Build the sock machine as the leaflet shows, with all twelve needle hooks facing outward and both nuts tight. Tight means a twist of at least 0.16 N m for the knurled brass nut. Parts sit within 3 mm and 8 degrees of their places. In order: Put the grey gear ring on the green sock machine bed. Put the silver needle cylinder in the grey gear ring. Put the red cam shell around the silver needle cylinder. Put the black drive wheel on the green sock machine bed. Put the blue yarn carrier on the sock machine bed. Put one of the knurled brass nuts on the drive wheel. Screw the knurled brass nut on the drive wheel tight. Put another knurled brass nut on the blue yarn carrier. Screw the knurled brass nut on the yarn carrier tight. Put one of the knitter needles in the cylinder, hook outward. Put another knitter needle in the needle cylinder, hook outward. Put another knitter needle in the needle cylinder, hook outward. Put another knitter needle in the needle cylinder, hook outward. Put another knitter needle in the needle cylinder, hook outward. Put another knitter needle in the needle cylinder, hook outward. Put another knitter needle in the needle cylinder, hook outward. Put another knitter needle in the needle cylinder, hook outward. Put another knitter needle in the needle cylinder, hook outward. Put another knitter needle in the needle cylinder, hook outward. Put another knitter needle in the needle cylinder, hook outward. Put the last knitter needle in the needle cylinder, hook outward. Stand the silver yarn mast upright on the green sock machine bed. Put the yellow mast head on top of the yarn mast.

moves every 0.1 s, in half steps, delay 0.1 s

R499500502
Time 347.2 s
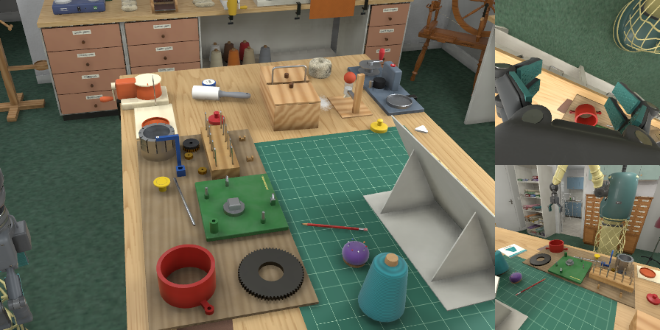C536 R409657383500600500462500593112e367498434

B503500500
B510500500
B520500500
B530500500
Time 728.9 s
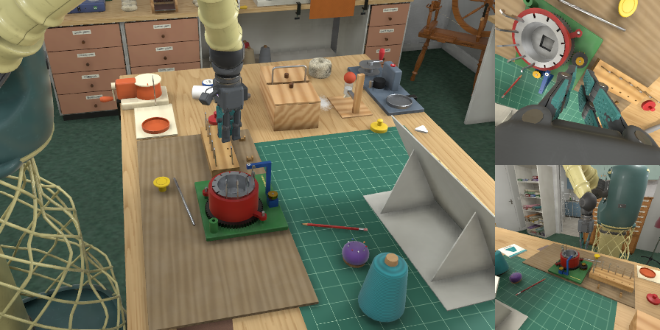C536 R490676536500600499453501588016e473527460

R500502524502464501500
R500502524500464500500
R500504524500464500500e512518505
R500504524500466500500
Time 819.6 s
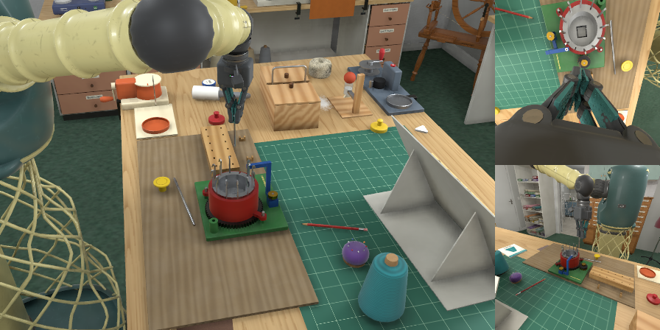C536 R497661529500600500403500526002e475564417

R516534479498510499500
R505522497
R497516503
R496520502
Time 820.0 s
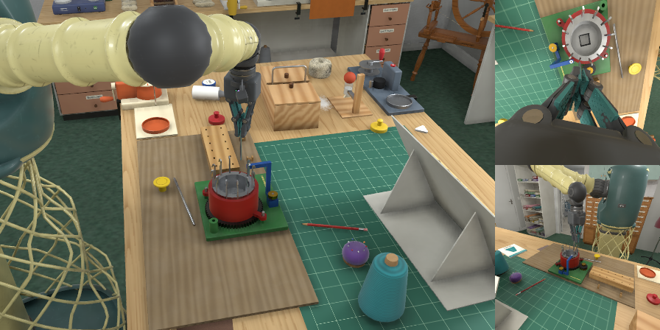C536 R500667526500600500405500530002e475566416

R499524502
R502526501e506516502
R500526500
R498522499
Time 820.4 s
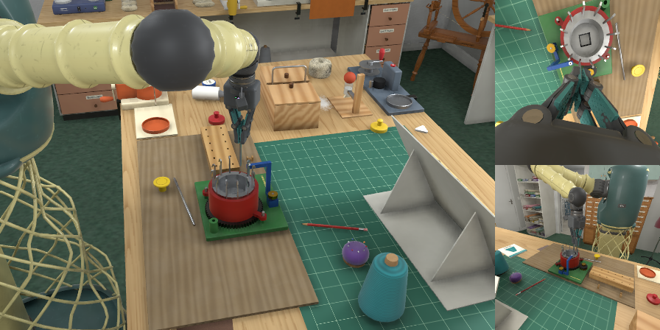C536 R500672526500600500405500530002e476569417

R499516502
R499512502
R499508502
hold
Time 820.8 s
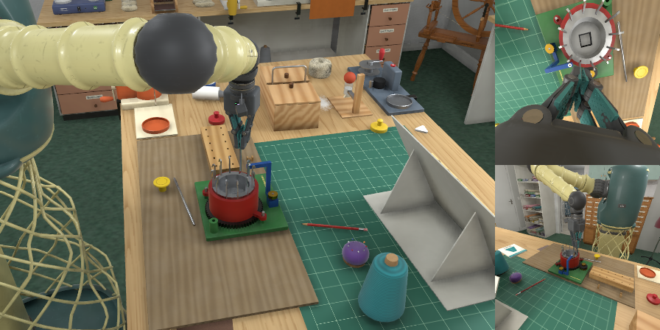C536 R499675526500600500405500530002e477570418

hold
hold
R499500502
R496502502
hold
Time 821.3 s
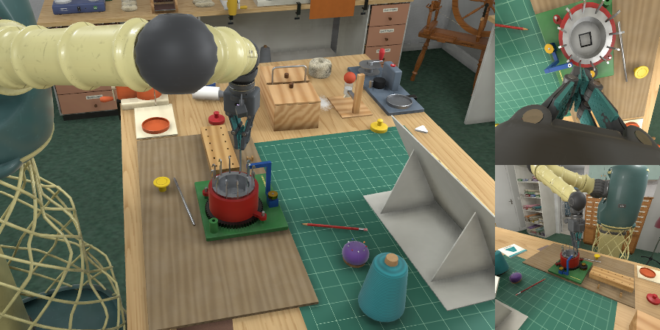C536 R499676526500600500405500530002e477570418

hold
R500500500
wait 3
R497500500
hold
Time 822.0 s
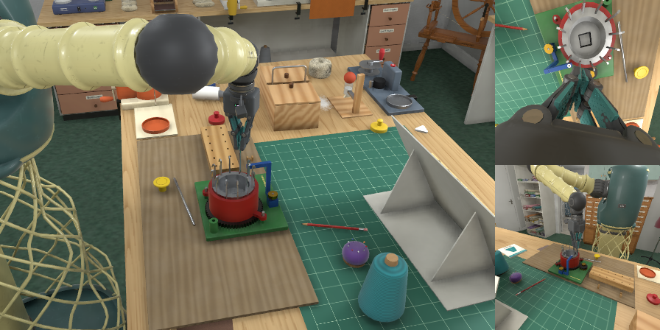C536 R499676526500600500405500530002e477570418

R499500502
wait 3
R499500502
R499502502
R499506502
R499508502
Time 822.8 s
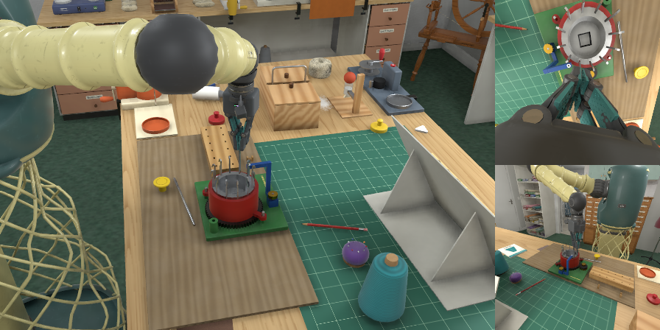C536 R499676526500600500405500530002e477570418

hold
hold
hold
R500504500
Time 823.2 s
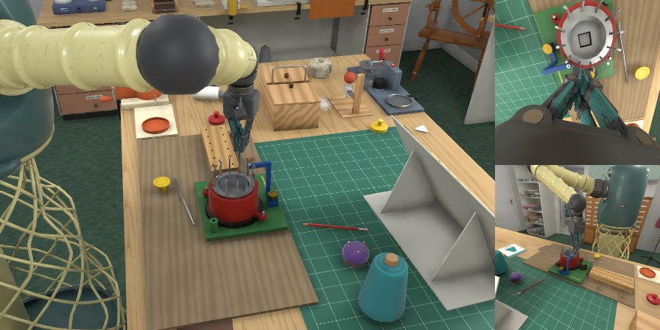C536 R499677526500600500405500530002e477570418

R500510500
R499518502
R499520502e506514502
R500522500
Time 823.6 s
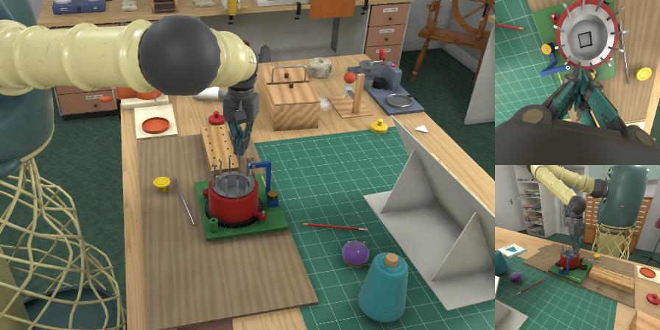C536 R499680526500600500404500530002e478571419

R498522499
R500524500
R499522502
R499516502
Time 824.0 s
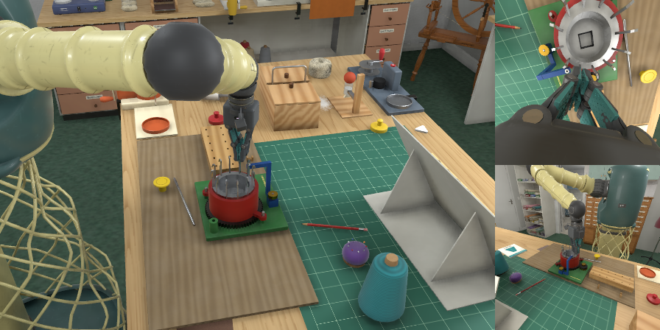C536 R499686526500600500405500530002e479574420

R499510502
R500508500
R500506500
hold
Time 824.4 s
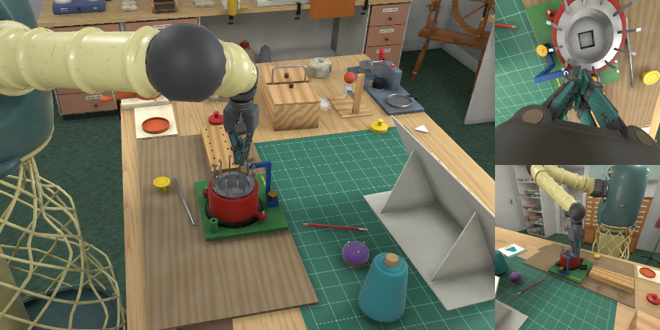C536 R499688526500600500405500530002e480575421

hold
R499502502500500500514
R499500502500500500504
hold
hold
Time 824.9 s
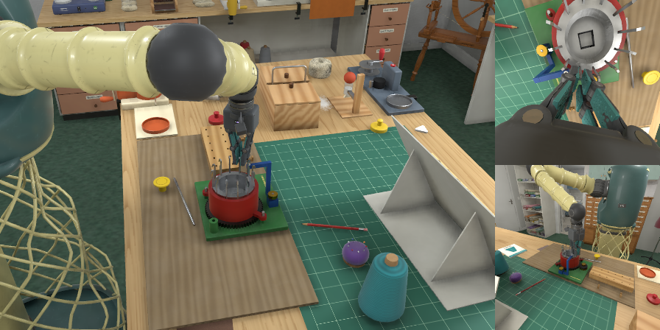C536 R499688526500600500405500530010e480574421

hold
R497484500
R500470500e491492489
R499456502
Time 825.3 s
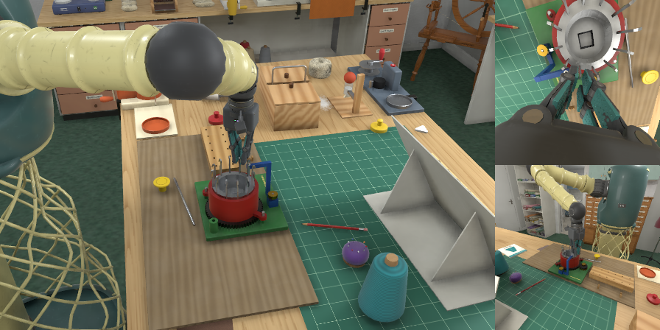C536 R499685526500600500405500530010e479573420

R496450502500502500500
R493458505500508500500
R486478507500518500500e497494497
R481484507499526502500
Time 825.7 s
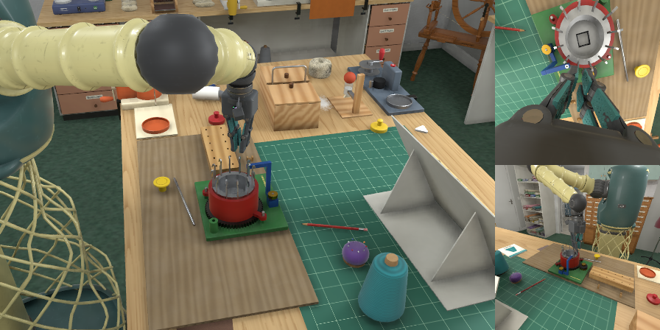C536 R498677526500600500406500534010e477570418

R476486506499534502500
R472488507500536500500
R469490508500536500500e498496499
R470494503500536500500
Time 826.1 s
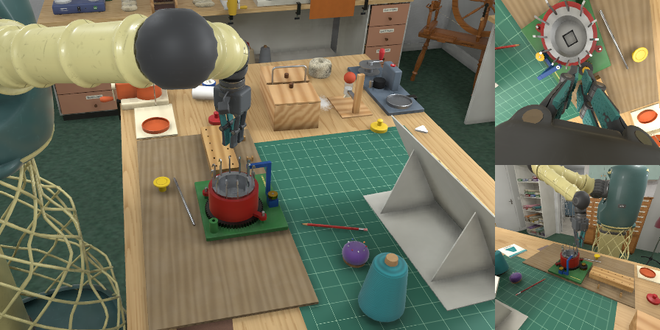C536 R492674528500600500419500559010e477568419

R470500501500538500500
R472502502500538500500
R472500502500536500508e501502498
R472500502499536502500
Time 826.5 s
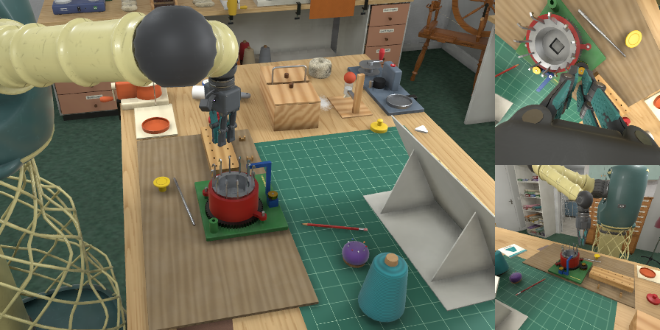C536 R486674528501600500436500577010e477567419

R472502499500536500500
R472504499500536500500
R472502499502536501500
R472502502500536500500e498504499
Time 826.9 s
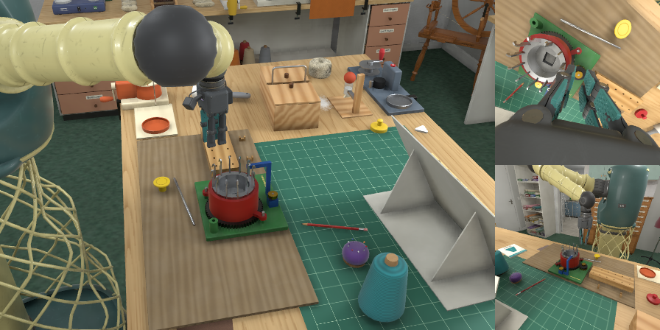C536 R480675528500600500462500593018e477567418

R472502502500536500500
R473504500500536500500
R475506502500536500500
R475510502499538502500e506506502
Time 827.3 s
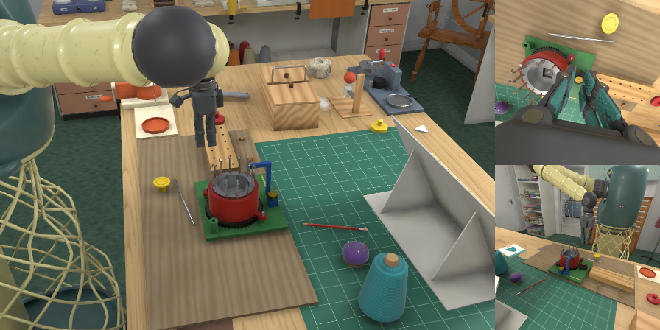C536 R474675528500600500486500599018e476567418

R476512500500538500500
R477516499500536500500
R479516497500536500500
R480518498500536500500
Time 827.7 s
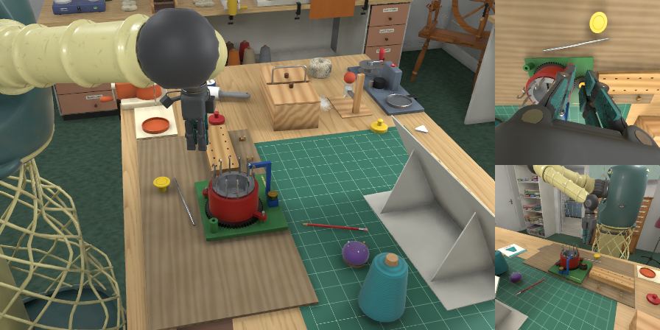C536 R469679527500600500517500599018e478569420

R480520498502536501500e504518498
R481522497500536500500
R483522495500536500500
R481522497500536500500
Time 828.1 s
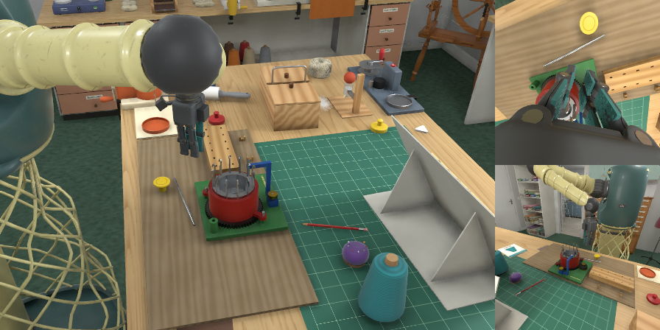C536 R465683527500600500540500592018e479571420

R480524498500536500500e506520502
R480526498500536500500
R483528498500536500500
R486530498500536500500
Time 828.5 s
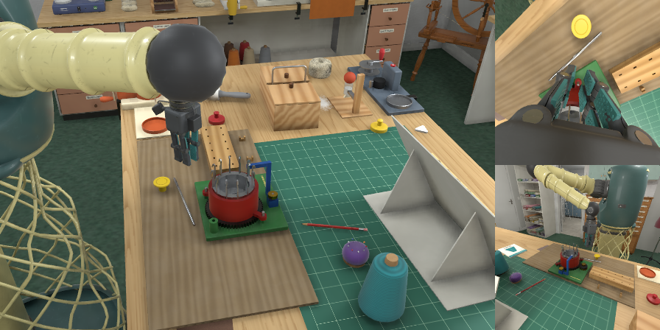C536 R461689526500600500566500575018e480576422

R487530499500538500500
R487532499500538500500e507532501
R490534499500534500500
R494530498500526500500
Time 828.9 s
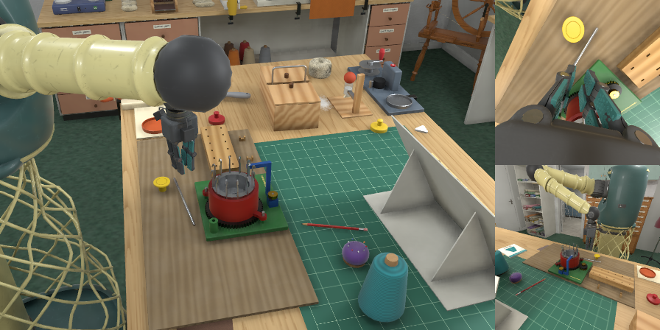C536 R459696526500600499584501554018e482582423

R496522499501518498500
R497518503501512498500e501526496
R495518506502510501500e497562479
R496520502502512501500e488594463
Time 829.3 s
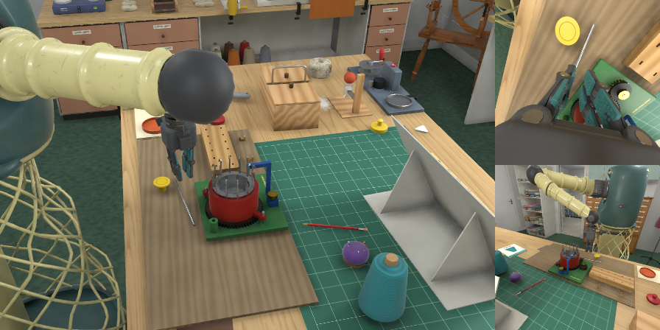C536 R458700526500600500589500546018e483585423

R498522496500514500500
R500528494500510500500
R500530500501508498500e469620459
R497534503498506499500e462642453
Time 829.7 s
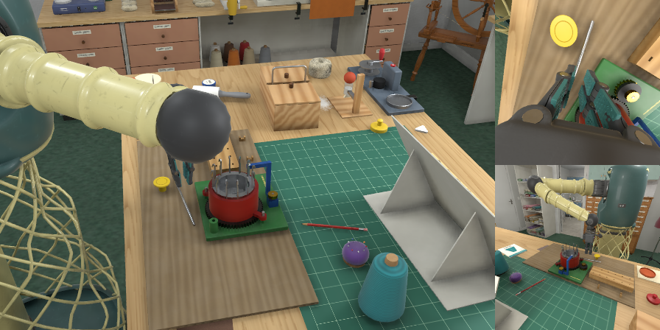C536 R458706526499600500593501538018e480605416

R498536496498506499500e467616465
R501542496
R498538499501502498500
hold
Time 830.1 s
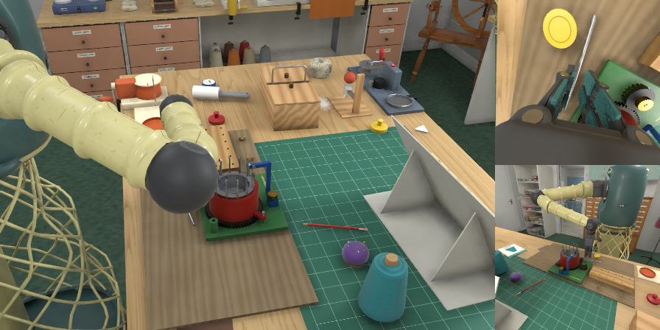C536 R458713525500600499594501535018e476620413

hold
hold
hold
hold
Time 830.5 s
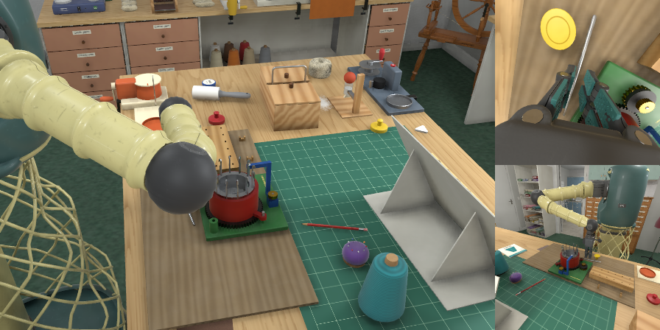C536 R458714526500600500594500535018e476620412

R497510500e498512499
R494522500
R496528499
R500524500e497516503
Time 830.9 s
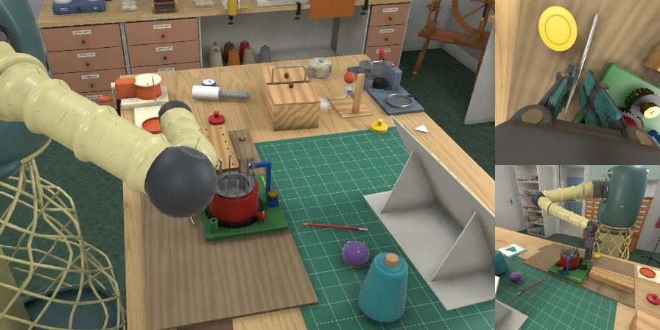C536 R457718526500600500594500535018e476623413

R499522502
R499516502
hold
R500504500
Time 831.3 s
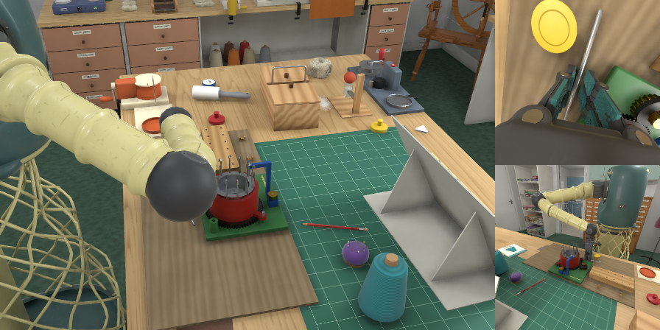C536 R457721526500600500594500535018e475625413

hold
hold
R500502500
hold
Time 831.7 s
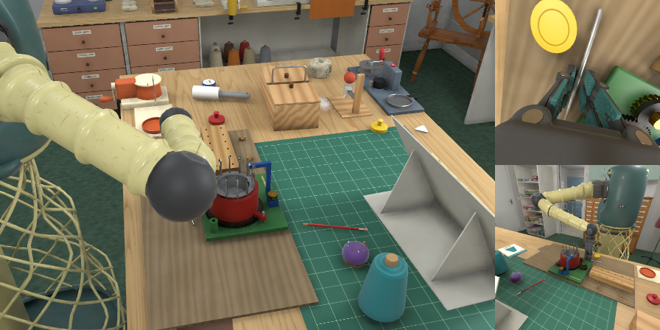C536 R457721526500600500594500535018e475625413

hold
hold
R500504500
hold
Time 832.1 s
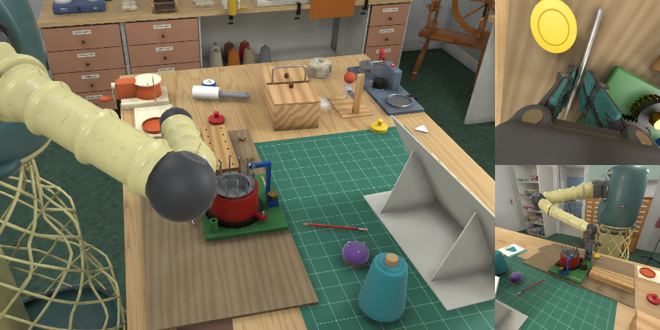C536 R457721526500600500594500535018e475625413

hold
R500504500500500500491
R500504500500500500491
R500504500500500500486
hold
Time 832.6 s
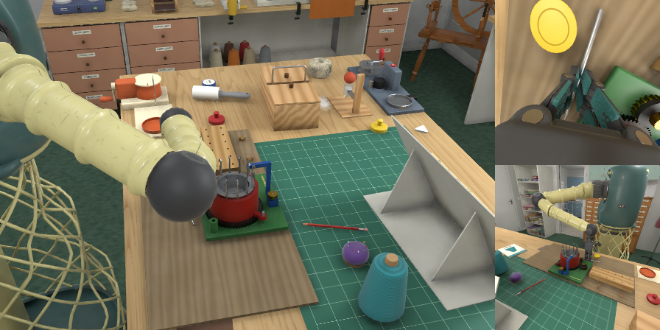C536 R457722526500600500594500535008e475625413

hold
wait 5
R499498502
R499492502
R499484502
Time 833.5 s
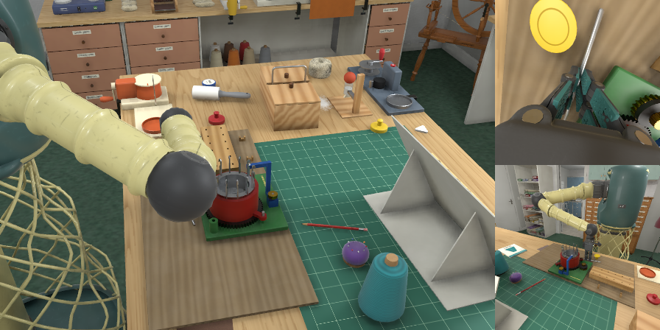C536 R457721526500600500594500535007e475625413

R500474500
R500468500
R499466502e497490495
R499476502
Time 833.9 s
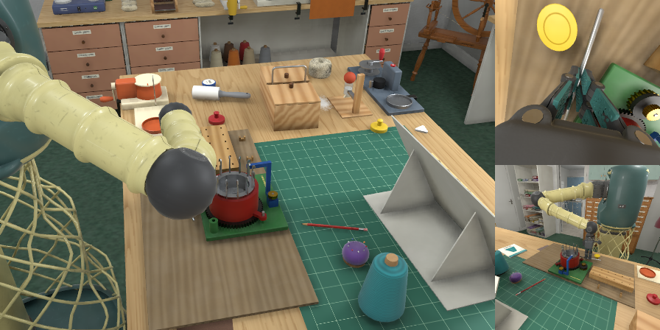C536 R457717525500600500594500535007e475623412

hold
hold
hold
R501490498504500501500
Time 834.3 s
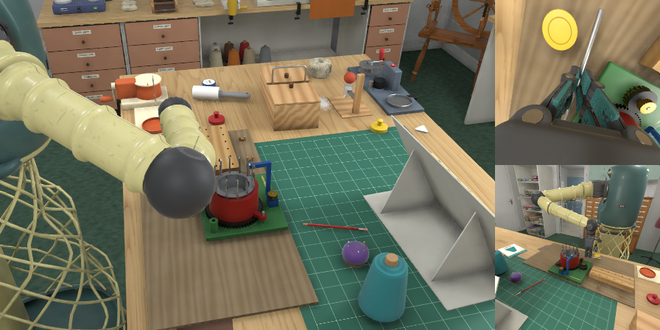C536 R457714526500600500594500535007e475622411

R501482493510500504500
R501472487516500506500
R499466486520500507500
R499462486522500509500
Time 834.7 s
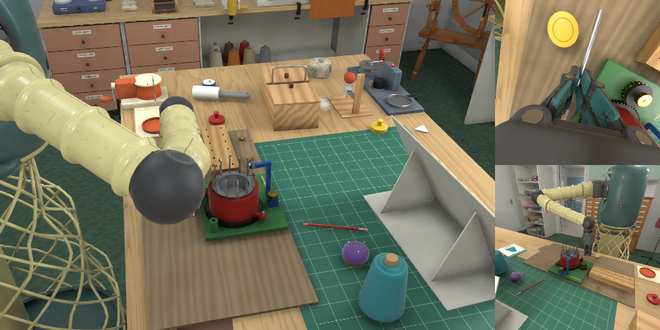C536 R457708523496599511594500535007e469618402

R501462487522500509500
R502464486522500509500
R503464484522500509500
R503466481523500510500
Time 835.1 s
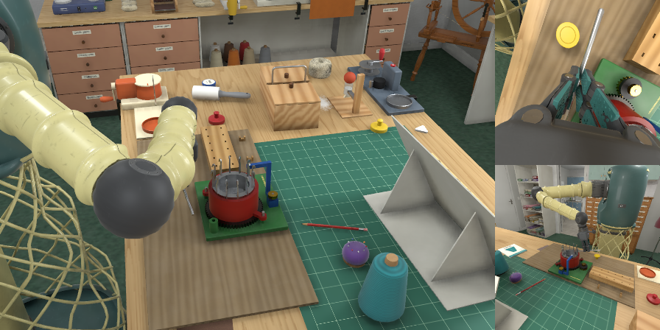C536 R458702521491596525594500535007e461614392

R503470481523500510500
R506472478522500509500
R507474477522500509500
R507476477522500509500
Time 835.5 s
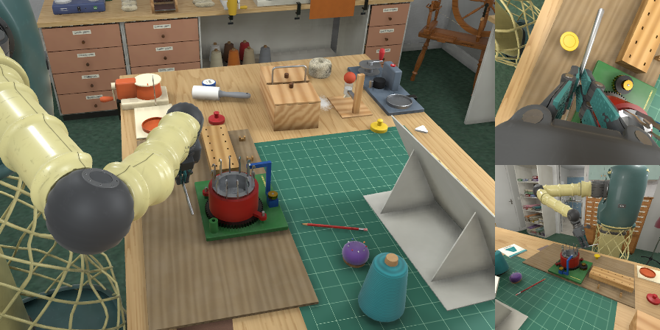C536 R459695516485590540594500535007e449610380

R507476477522500509500
R509476478522500509500
R509476478522500509500
R510478477522500509500
